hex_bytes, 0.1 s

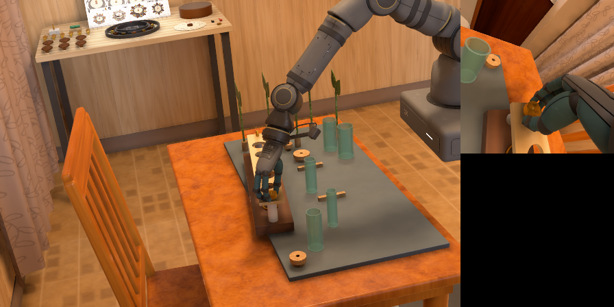R 12 735 1298, 0 100 -1, -63 0 -77, 21, tips 13 23 104, 18 57 105, 4 56 105. Base. Camera 845, -5 43 90, 99 11 0

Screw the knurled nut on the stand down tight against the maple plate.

8048027F880B7F98F5EE5800800800800800800800800800800800800
